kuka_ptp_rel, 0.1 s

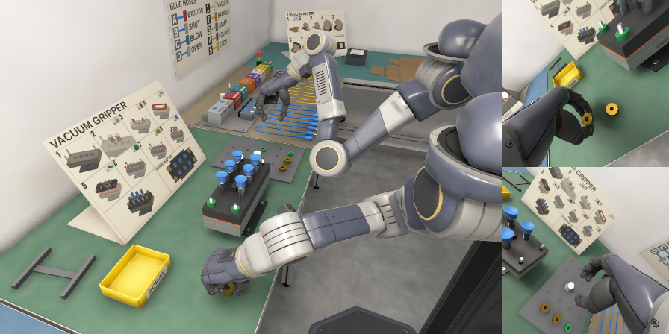R joints -21 50 45 111 -14 -115 -43, 490 -248 993, 1 0 -100, 98 21 1, 32, tips 15 23 124, 24 70 125, 7 70 126, -10 40 66, -21 39 60. L joints -71 41 106 124 -12 -82 -52, 403 236 841, 0 0 -100, -100 0 0, 19, tips 14 -29 124, 24 -62 125, 6 -63 125, -10 -43 56, -22 -42 51. Torso joints 555. Base. Camera 210 572 1411, 32 -75 -57, -92 -40 0

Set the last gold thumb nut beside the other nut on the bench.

R: GRIP(32.3)
L: PTP_REL {A1 -0.33, A2 -0.16, A3 0.73, A4 -0.35, A5 0.50, A6 0.48, A7 -0.22}
L: GRIP(3.7)
